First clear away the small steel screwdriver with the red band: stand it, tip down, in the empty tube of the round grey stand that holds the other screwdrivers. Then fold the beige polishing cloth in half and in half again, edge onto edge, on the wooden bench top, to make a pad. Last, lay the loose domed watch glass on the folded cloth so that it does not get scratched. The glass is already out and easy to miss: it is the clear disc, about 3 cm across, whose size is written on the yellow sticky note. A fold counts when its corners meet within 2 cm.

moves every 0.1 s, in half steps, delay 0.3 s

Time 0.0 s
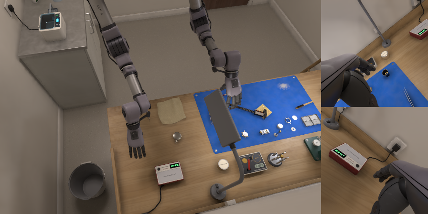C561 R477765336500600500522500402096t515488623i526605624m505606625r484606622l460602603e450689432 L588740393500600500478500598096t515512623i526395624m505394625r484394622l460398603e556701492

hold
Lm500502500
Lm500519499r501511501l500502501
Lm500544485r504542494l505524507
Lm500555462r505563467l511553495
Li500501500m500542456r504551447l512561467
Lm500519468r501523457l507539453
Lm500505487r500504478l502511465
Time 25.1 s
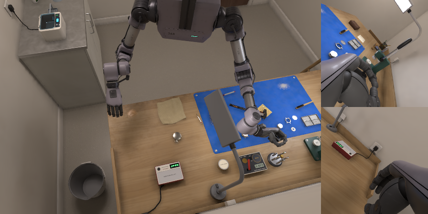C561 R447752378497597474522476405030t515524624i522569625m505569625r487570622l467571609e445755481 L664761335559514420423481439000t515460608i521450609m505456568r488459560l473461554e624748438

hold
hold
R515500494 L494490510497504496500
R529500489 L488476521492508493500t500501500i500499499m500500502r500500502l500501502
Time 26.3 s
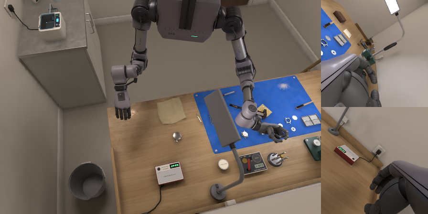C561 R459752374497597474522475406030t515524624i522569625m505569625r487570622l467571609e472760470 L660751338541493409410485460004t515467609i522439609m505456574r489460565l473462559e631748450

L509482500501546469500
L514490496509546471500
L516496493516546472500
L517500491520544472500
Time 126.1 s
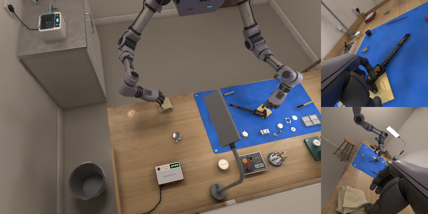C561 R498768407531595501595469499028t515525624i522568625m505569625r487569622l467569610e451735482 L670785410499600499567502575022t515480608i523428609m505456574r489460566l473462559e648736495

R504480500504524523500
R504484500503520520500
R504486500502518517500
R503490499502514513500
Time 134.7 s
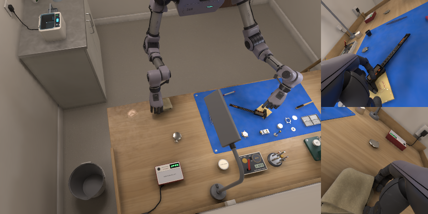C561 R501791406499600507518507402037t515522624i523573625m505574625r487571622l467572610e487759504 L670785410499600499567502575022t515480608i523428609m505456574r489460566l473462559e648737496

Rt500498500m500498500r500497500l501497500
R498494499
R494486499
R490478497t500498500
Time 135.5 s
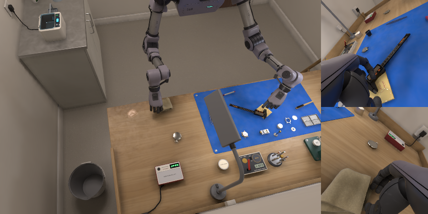C561 R500788406499600507518507402030t516525623i523569625m505570625r488566622l468566610e486759504 L670785410499600499567502575022t515480608i523428609m505456574r489460566l473462559e648737496

R495478497t500497500r499507500
hold
R502500501500498500500
hold
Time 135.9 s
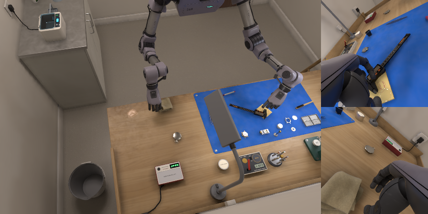C561 R497780405498600505526506404038t515521624i523573626m505574626r487572622l467573610e478757501 L670785410499600499567502575022t515480608i523428609m505456574r489460566l473462559e648737496

R501500498500500500500
hold
R500500500
hold
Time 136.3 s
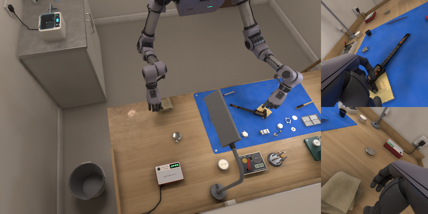C561 R497780405498600505529505404040t515519624i523574626m505574625r487575622l466575610e477756501 L670785410499600499567502575022t515480608i523428609m505456574r489460566l473462559e648737496

hold
hold
R500500500497494496500t500503500i500496499m500497500r500496499l500498500
R500500500494488494500t500505500i500495499m500495500r501494499l501497500
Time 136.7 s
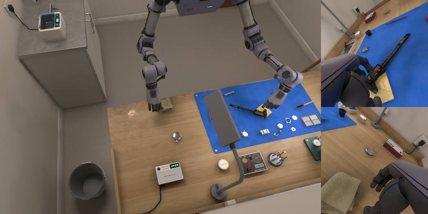C561 R497780405498600505528506404040t515519624i523574626m505574625r487575622l466575610e477756500 L670785410499600499567502575022t515480608i523428609m505456574r489460566l473462559e648737496

R499498502491480491500i500495500
R498498503491474488500t500504499i500498500m500499500r500497500l501497500
R496498503487470486500t500499500i500501500m500499500r500500501l500499500
R498498503486468483500t500501500i500499500r500500501l500498500
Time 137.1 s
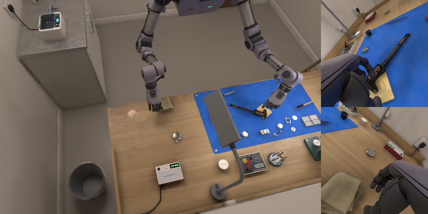C561 R497779404500600503532503405035t515522624i523571625m505572625r487572621l466573610e474755501 L670785410499600499567502575022t515480608i523428609m505456574r489460566l473462559e648737496

R499498502486468483500t500508499i500495499m500497499
R497498501486468483500t500501500i500499500m500499500r500499500
R497498501486466483500t500504500i500498500m500498500
R497498501486466483500t500496501i500502501m500501501
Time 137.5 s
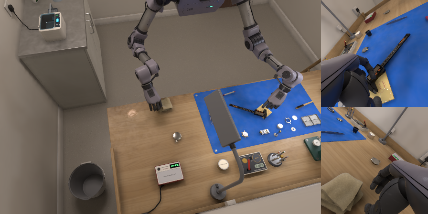C561 R497779405510599496551491414031t515524624i523570625m505569625r487570622l467571610e460749504 L670785410499600499567502575022t515480608i523428609m505456574r489460566l473462559e648737495

R497498501486466483500
R499498502486466483500
R498498499486468483500i500501500
R498498499486468483500
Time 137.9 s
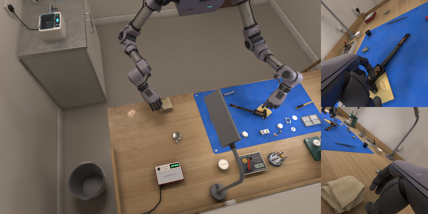C561 R497778405523597490568477431025t515528624i522567625m505568625r487569622l467570610e448741503 L670785410499600499567502575022t515480608i523428609m505456574r489460566l473462559e648737496

R498498499486466483500
R498498499486466483500
R498498499486466483500
R498500499488468484500
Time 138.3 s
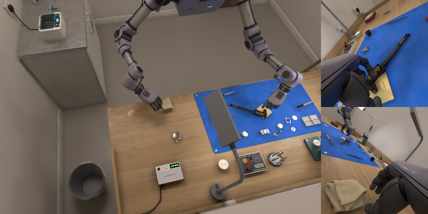C561 R498778405536592487579462452029t515525624i522569626m505569626r487569622l467570610e443736499 L670785410499600499567502575022t515480608i523428609m505456574r489460566l473462559e648737496

R498500499488468484500
R500500500486466483500
R501510498486466483500
R504522497487468486500
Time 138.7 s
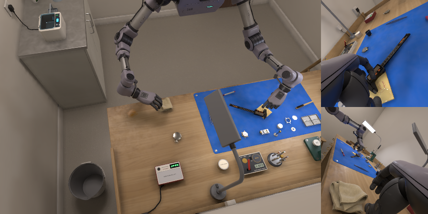C561 R498777405550586489583449477029t515525624i522569626m505569626r487569622l467570610e446735492 L670785410499600499567502575022t515480608i523428609m505456574r489460566l473462559e648737496

R507530499489470487500
R506534501490474490500
R504528500492480493500
R504520500496484495500
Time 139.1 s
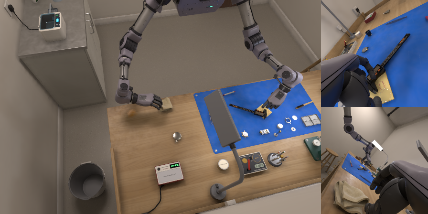C561 R498779405562578494578438502029t515525624i522569626m505569626r487569622l467570610e455737481 L670785410499600499567502575022t515480608i523428609m505456574r489460566l473462559e648737496

R502510501
R502504501
hold
hold
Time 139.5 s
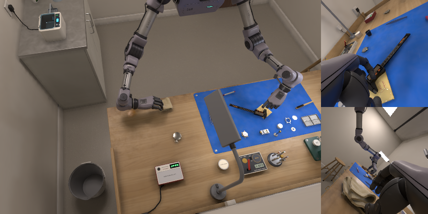C561 R500784405568573499572433518029t515525624i522569626m505569626r487569622l467570610e464736470 L670785410499600499567502575022t515480608i523428609m505456574r489460566l473462559e648737496

R496504511500500500500
R494506524
R491508532
R492510530
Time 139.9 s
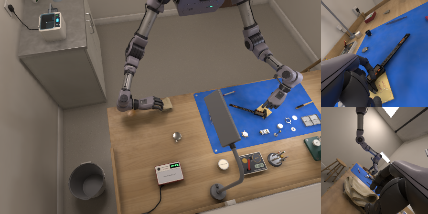C561 R500785405568573500572433519029t515525624i522569626m505569626r487569622l467570610e465736470 L670785410499600499567502575022t515480608i523428609m505456574r489460566l473462559e648737496

R494512527
R496514523
hold
hold
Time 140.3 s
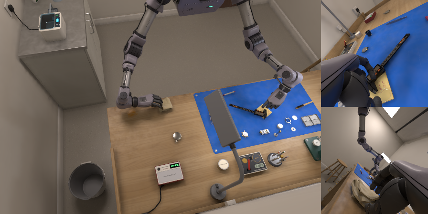C561 R499787411568573500572433519029t515525624i522569626m505569626r487569622l467570610e461738476 L670785410499600499567502575022t515480608i523428609m505456574r489460566l473462559e648737496

hold
R500500500
hold
R503500495
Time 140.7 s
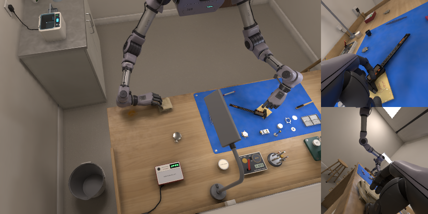C561 R498788414568573500572433519029t515525624i522569626m505569626r487569622l467570610e460739479 L670785410499600499567502575022t515480608i523428609m505456574r489460566l473462559e648737496

R507498488
R510496485
R511496488
R511498492
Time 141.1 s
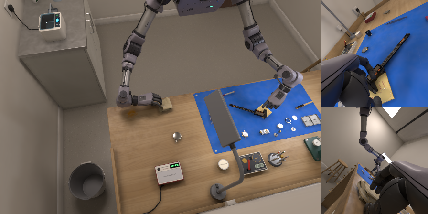C561 R498788414568573500572433519029t515525624i522569625m505569626r487569622l467570610e460739478 L670785410499600499567502575022t515480608i523428609m505456574r489460566l473462559e648737496

R511500497
R510498499
R509496500
R509494500
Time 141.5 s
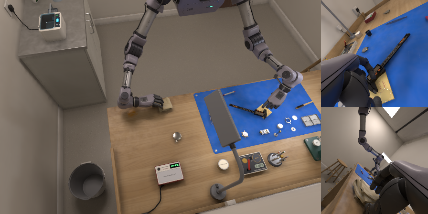C561 R500788411568573500572433519029t515525624i522569626m505569626r487569622l467570610e462739476 L670785410499600499567502575022t515480608i523428609m505456574r489460566l473462559e648737496

R506492501
R504492500
R504492500
hold
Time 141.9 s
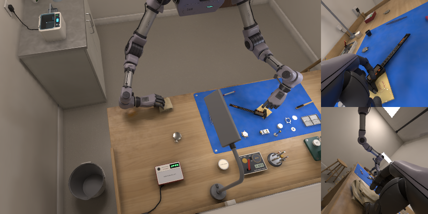C561 R502787411568573500572433519029t515525624i522569625m505569626r487569622l467570610e462740477 L670785410499600499567502575022t515480608i523428609m505456574r489460566l473462559e648737496

R500498500
hold
R500498500
hold
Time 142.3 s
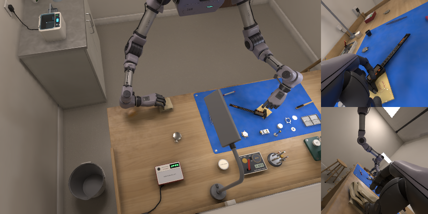C561 R503786411568573500572433519029t515525624i522569626m505569626r487569622l467570610e462740478 L670785410499600499567502575022t515480608i523428609m505456574r489460566l473462559e648737496

hold
R499498502
R500496504
R502496505
R502498505
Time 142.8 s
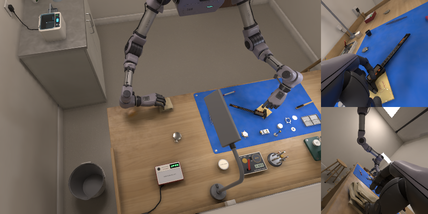C561 R503785411568573500572433519029t515525624i522569625m505569626r487569622l467570610e462740478 L670785410499600499567502575022t515480608i523428609m505456574r489460566l473462559e648737496

R502496505
R500496504
R498498503
hold
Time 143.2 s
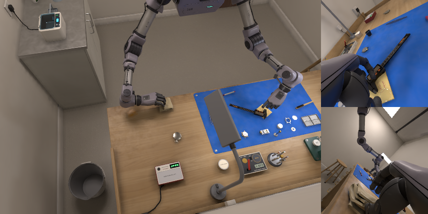C561 R504785412568573500572433519029t515525624i522569626m505569626r487569622l467570610e461740479 L670785410499600499567502575022t515480608i523428609m505456574r489460566l473462559e648737496

hold
hold
R504494500
R506490501
R506488501
